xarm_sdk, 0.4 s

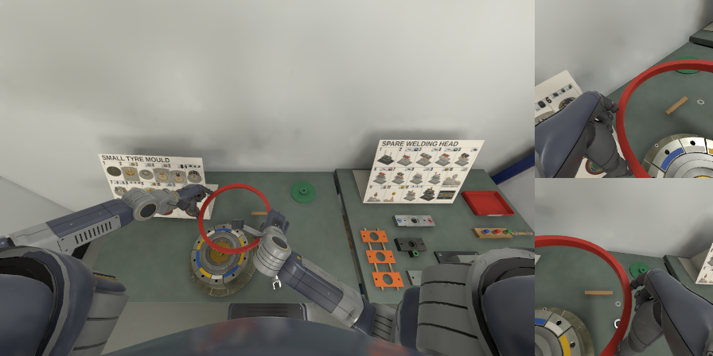R 337 11 193, 14 28 -95, 90 -44 0, 61, tips -2 -4 122, 11 100 124, 6 45 62, -10 43 56, -22 42 51. L 414 227 195, -8 -31 -95, -97 25 0, 58, tips -2 0 122, 10 -101 125, 6 -45 63, -10 -43 56, -22 -42 51. Base. Head 0 56. Camera 105 2 830, 56 0 -83, 0 -100 0
right.set_servo_cartesian([336.7, 11.4, 192.7, 179.8, -18.1, 63.8])
right.set_gripper_position(544)
right.move_thumb(-1.9, -4.3, 121.7)
right.move_index(10.7, 99.8, 123.8)
right.move_middle(6.1, 44.6, 62.4)
right.move_ring(-10.1, 43.1, 55.7)
right.move_little(-21.8, 41.5, 51.1)
left.set_servo_cartesian([414.1, 226.6, 195.4, -179.8, -18.8, -104.3])
left.set_gripper_position(514)
left.move_thumb(-1.7, 0.0, 122.5)
left.move_index(10.5, -100.6, 124.6)
left.move_middle(6.0, -45.5, 62.5)
left.move_ring(-9.9, -43.4, 55.6)
left.move_little(-22.0, -42.2, 50.6)
base.move(0.0, 0.0, 0.0)
head.move(0.1, 55.7)

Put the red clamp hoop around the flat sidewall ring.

right.set_servo_cartesian([258.3, 73.8, 197.2, 180.1, -20.0, 60.3])
right.set_gripper_position(416)
right.move_thumb(14.4, 7.4, 125.7)
right.move_index(15.5, 82.3, 126.2)
right.move_middle(6.1, 44.6, 62.3)
right.move_ring(-10.2, 43.3, 55.5)
right.move_little(-21.3, 41.0, 51.5)
left.set_servo_cartesian([342.3, 255.3, 195.6, -180.1, -19.9, -109.7])
left.set_gripper_position(384)
left.move_thumb(14.6, -10.7, 125.8)
left.move_index(14.6, -90.5, 127.7)
left.move_ring(-10.1, -43.6, 55.5)
left.move_little(-21.6, -42.2, 50.5)
base.move(0.3, -0.1, 0.0)
